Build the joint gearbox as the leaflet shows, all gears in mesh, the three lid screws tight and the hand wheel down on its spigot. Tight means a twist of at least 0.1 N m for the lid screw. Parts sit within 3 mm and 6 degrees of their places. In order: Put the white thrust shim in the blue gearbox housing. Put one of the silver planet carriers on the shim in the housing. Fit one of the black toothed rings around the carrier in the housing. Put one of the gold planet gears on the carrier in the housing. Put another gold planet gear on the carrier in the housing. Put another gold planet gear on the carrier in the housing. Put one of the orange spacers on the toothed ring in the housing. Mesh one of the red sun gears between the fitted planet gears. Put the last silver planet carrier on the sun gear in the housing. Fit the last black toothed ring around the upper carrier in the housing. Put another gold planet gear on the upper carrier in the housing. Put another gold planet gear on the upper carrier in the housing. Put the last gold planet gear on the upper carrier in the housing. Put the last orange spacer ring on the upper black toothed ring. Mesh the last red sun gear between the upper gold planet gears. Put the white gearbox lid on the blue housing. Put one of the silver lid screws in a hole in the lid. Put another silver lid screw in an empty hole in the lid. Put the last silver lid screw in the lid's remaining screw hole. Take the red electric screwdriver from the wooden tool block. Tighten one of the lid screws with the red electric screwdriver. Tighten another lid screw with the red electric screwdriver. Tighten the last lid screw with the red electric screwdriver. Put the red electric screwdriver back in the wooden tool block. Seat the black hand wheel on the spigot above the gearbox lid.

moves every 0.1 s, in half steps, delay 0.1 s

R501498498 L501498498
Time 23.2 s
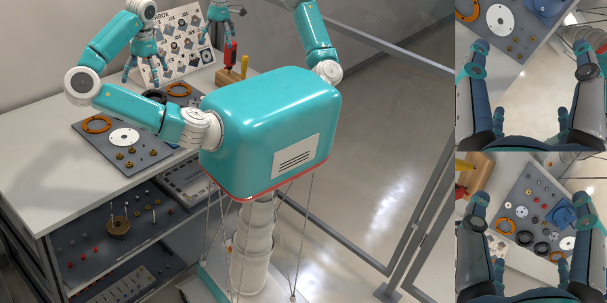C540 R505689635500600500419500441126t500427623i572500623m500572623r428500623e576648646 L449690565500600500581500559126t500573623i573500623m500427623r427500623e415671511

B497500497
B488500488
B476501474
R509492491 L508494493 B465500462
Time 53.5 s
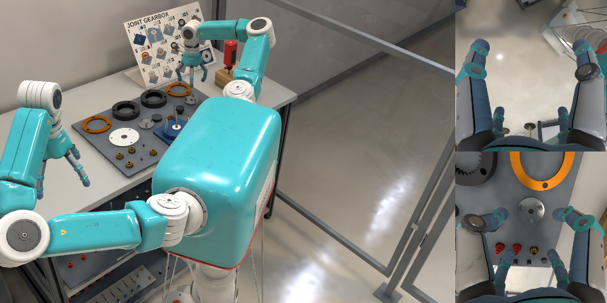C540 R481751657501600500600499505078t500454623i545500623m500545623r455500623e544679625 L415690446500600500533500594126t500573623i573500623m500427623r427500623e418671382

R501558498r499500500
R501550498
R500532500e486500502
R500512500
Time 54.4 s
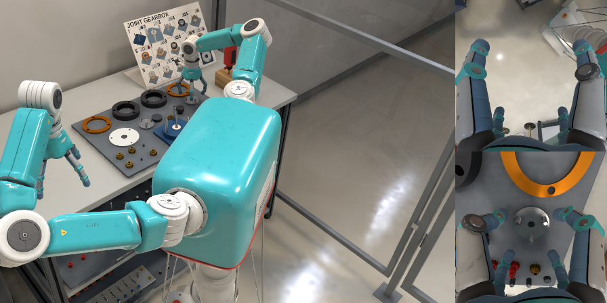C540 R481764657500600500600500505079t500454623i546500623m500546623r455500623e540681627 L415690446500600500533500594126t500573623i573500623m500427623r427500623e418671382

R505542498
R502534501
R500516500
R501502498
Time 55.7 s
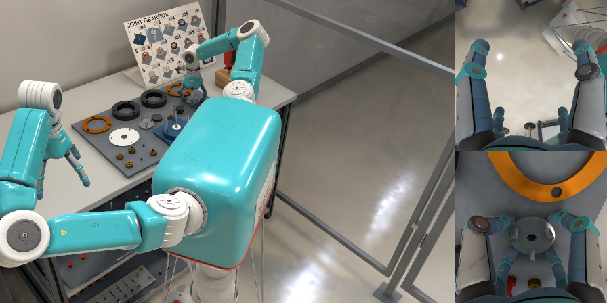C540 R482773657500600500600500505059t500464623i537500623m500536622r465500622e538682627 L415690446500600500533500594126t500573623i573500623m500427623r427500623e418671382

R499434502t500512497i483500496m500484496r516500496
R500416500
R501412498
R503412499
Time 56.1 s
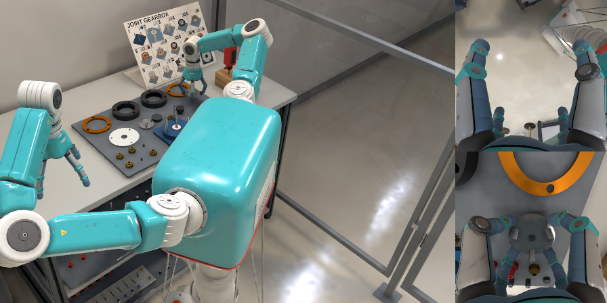C540 R482759657500600500600500505057t500465622i536500622m500535622r466500622e543679625 L415690446500600500533500594126t500573623i573500623m500427623r427500623e418671382

R501412498498502499500m500484496
R497414488498508499500
R492424470500516500500
R484454440501522498500
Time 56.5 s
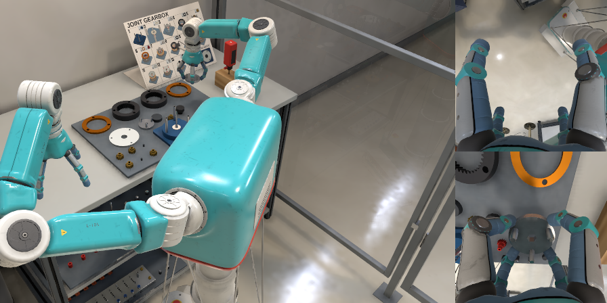C540 R482741655500600499600500500057t500465622i536500623m500535622r466500622e547678624 L415690446500600500533500594126t500573623i573500623m500427623r427500623e418671382

R479482413501524498500
R478496401500524500500
R481498400499526502500
R483498401499526502500
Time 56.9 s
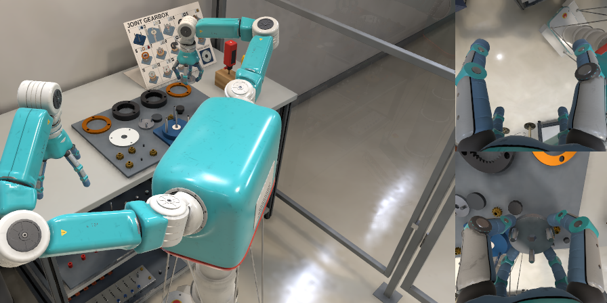C540 R477737636500600500598500482057t500465622i536500623m500535622r466500622e548677623 L415690446500600500533500594126t500573623i573500623m500427623r427500623e418671382

R481498400498526499500
R481496400498526499500
R483496401500526500500
R485500406500524500500
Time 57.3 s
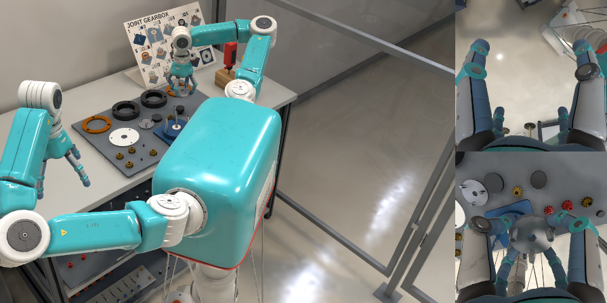C540 R473737614500600500593500463057t500465622i536500623m500535622r466500622e543676624 L415690446500600500533500594126t500573623i573500623m500427623r427500623e418671382

R486506418498524499500e457488506
R491516445497520501500
R495522473499514502500
R502520492
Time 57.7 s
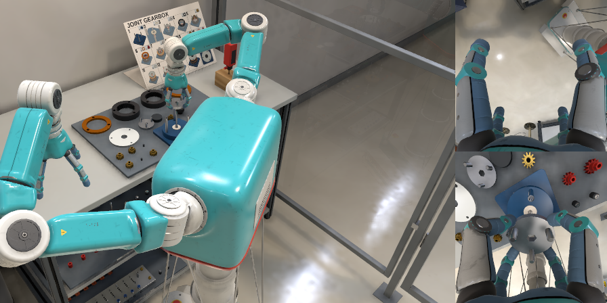C540 R470741599500600500586500449057t500465622i536500623m500535622r466500622e536675626 L415690446500600500533500594126t500573623i573500623m500427623r427500623e418671382

R503510499
R500506500
R500506500
hold
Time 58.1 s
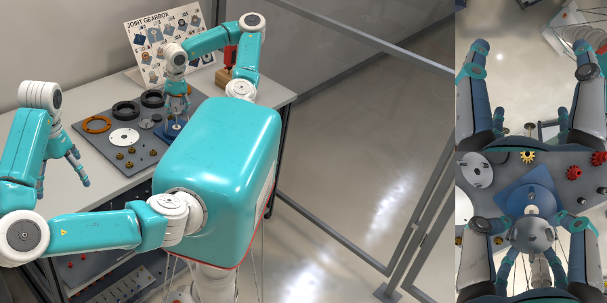C540 R470744598500600500585500447057t500465622i536500623m500535622r466500622e535675626 L415690446500600500533500594126t500573623i573500623m500427623r427500623e418671382

hold
hold
R503498499
R502502501
R502504501
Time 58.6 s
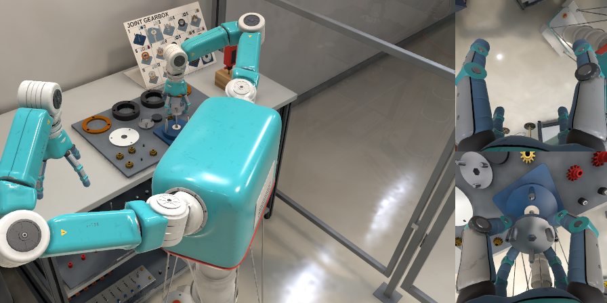C540 R470745598500600500585500448057t500465622i536500623m500535622r466500622e536676626 L415690446500600500533500594126t500573623i573500623m500427623r427500623e418671382

R503506499
R503506499
R501508498
R500508500
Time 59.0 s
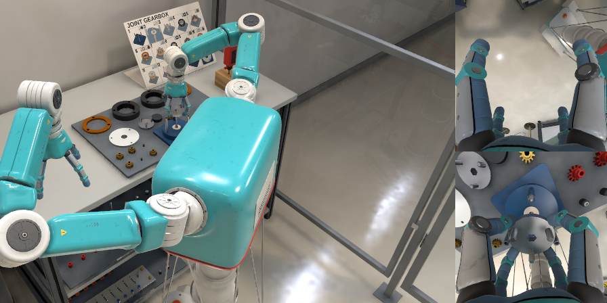C540 R470747598500600500585500448057t500465622i536500623m500535622r466500622e535676626 L415690446500600500533500594126t500573623i573500623m500427623r427500623e418671382

R501508498
R501506498
R500506500
R502508501
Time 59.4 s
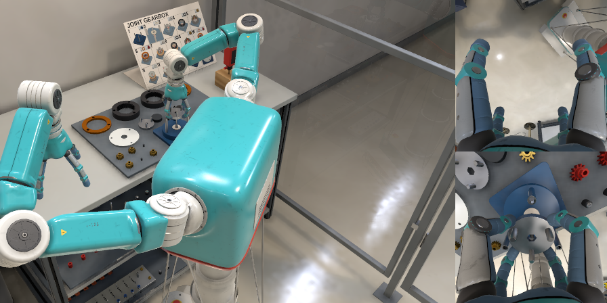C540 R470749598500600500585500448057t500465622i536500623m500535622r466500622e534676626 L415690446500600500533500594126t500573623i573500623m500427623r427500623e418671382

R502508501
R502506501
R503506499
R503506499
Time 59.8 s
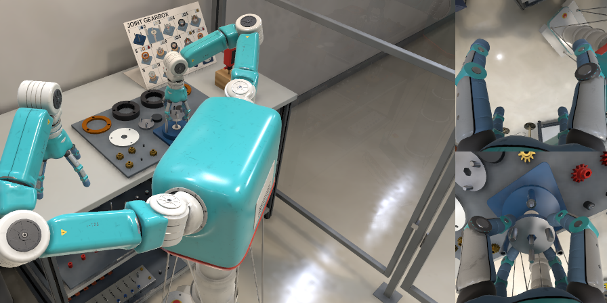C540 R470752599500600500585500447057t500465622i536500623m500535622r466500622e534677627 L415690446500600500533500594126t500573623i573500623m500427623r427500623e418671382

R501506498
R500508500
R502508501
R502506501
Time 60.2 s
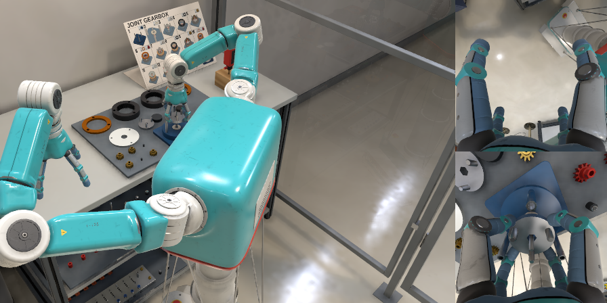C540 R470754598500600500585500448057t500465622i536500623m500535622r466500622e533678627 L415690446500600500533500594126t500573623i573500623m500427623r427500623e418671382

R503506499
R501506498
R500506500
R502506501
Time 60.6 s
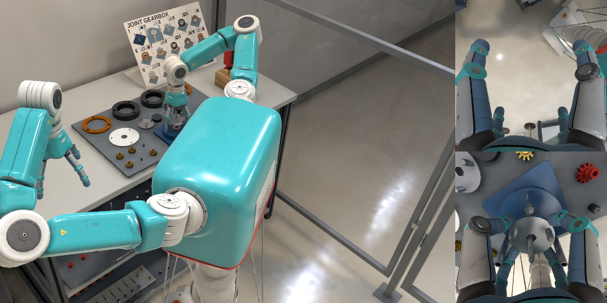C540 R470757598500600500585500448057t500465622i536500623m500535622r466500622e532678627 L415690446500600500533500594126t500573623i573500623m500427623r427500623e418671382

R503506499
R501506498
R501506498
R502506501
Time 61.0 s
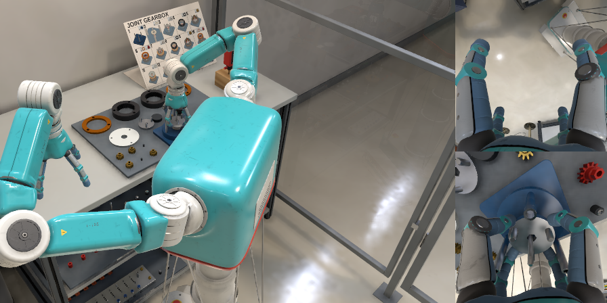C540 R470759598500600500585500447057t500465622i536500623m500535622r466500622e531679627 L415690446500600500533500594126t500573623i573500623m500427623r427500623e418671382

R502506501
R501508498m501484496
R501508498m501484496
R501506498m501484496
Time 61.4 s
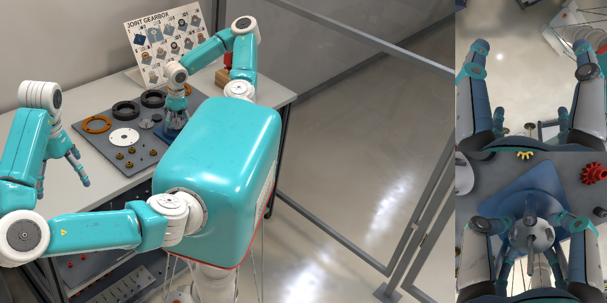C540 R470761598500600500585500448057t500465622i536500623m500535622r466500622e530680628 L415690446500600500533500594126t500573623i573500623m500427623r427500623e418671382

R500504500m501484496
R503504499m501485496
R503504499m501485496
R503504499m501485496
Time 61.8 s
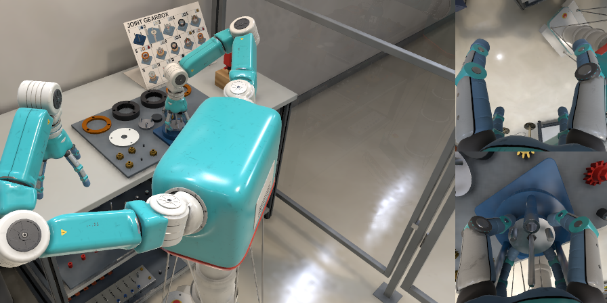C540 R470763598500600500585500448057t500465622i536500623m500535622r466500622e530680628 L415690446500600500533500594126t500573623i573500623m500427623r427500623e418671382

Rm502485496
Rm502485496
Rm502485496
Rm502485496
Rt500506499i491500498m501492498r508500498
Rt500501500i499500500m500499500r501500500
Rt500499500i501500500m500502500r499500500
Rt500498500i503500500m500503500r497500500
Rt500497500i504500500m500504500r496500500
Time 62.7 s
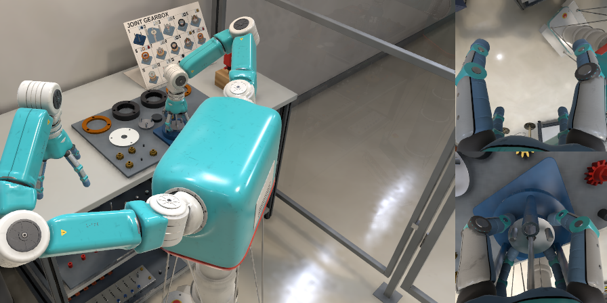C540 R470764598500600500585500448060t500463623i538500623m500536622r464500622e530680628 L415690446500600500533500594126t500573623i573500623m500427623r427500623e418671382

Rt500495500i505500500m500505500r494500500
Rt500495500i503500500
Rt500497500m500503500
hold
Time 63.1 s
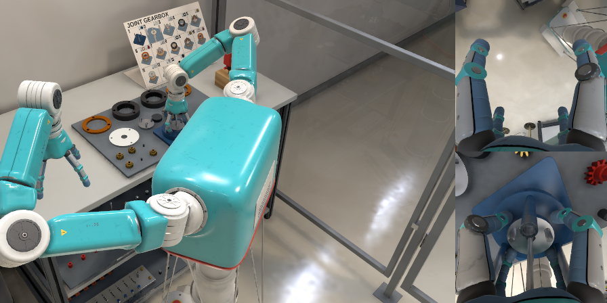C540 R470764598500600500585500448070t500458623i542500623m500541622r459500622e530680628 L415690446500600500533500594126t500573623i573500623m500427623r427500623e418671382

Rm500502501r499500501
R500478500
R503448499
R504424497
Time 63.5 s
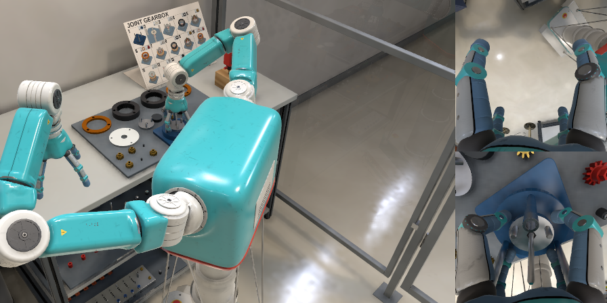C540 R470759598500600500585500447072t500457623i542500623m500543623r458500623e532679627 L415690446500600500533500594126t500573623i573500623m500427623r427500623e418671382

R501414498
R488420506501498498500t500492501i509500501m500508500r491500500
R466432520501496498500t500483501i517500501m500516500r483500500e486478496
R442452534500496500500t500476500i524500500m500524500r476500500e461486499
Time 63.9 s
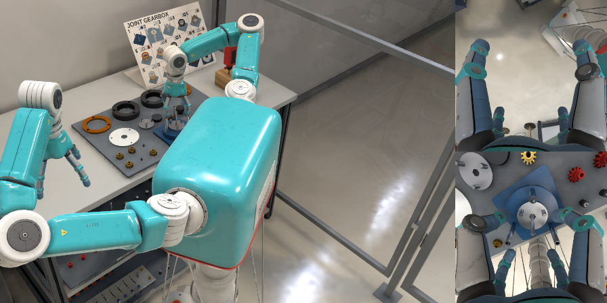C540 R467742600500600500586500449086t500450624i549500624m500550624r451500624e533675626 L415690446500600500533500594126t500573623i573500623m500427623r427500623e418671382

R421478545500496500500t500481499i521500499m500520499r480500499e439494502
R413496552500496500500t500488499i513500499e427500501
R409496557500494500500m500505499e424502497
R410496555e421504494
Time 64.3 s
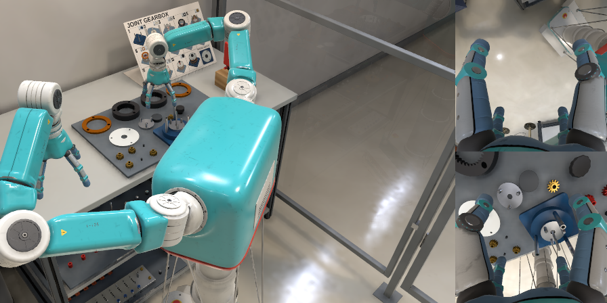C540 R448740611501600499588499452125t500430623i569500623m500569623r431500623e518674626 L415690446500600500533500594126t500573623i573500623m500427623r427500623e418671382

R409498552502496501500r499500500
R409498552501496503500t500501500
R408498554501496503500
R416504551502496501500
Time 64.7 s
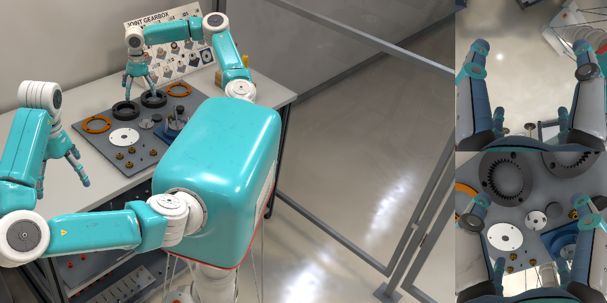C540 R428740623500600499589499455126t500430623i570500623m500569623r430500623e499677623 L415690446500600500533500594126t500573623i573500623m500427623r427500623e418671382

R425518546502494501500
R447536532
R478556514
R498564504
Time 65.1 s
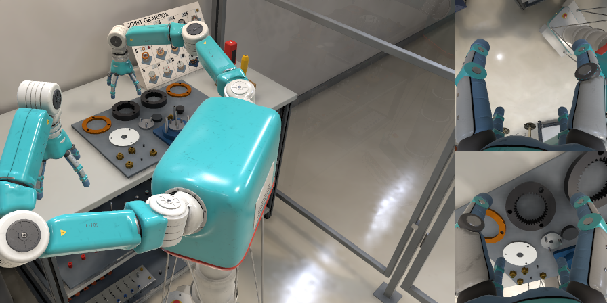C540 R416749630501600499590499457126t500431623i570500623m500569623r430500623e487685619 L415690446500600500533500594126t500573623i573500623m500427623r427500623e418671382

R504562500
R503558499
R502550501
R504534502
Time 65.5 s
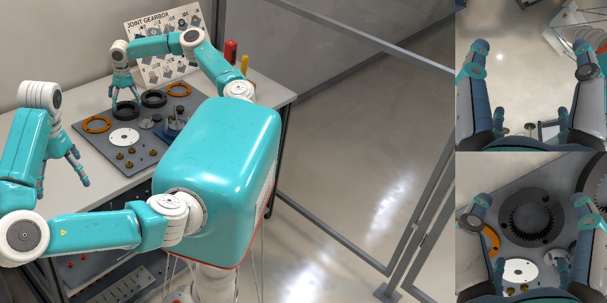C540 R416762630500600500590500457126t500431623i570500623m500569623r430500623e485691619 L415690446500600500533500594126t500573623i573500623m500427623r427500623e418671382

R502514501
hold
hold
R503494499
hold
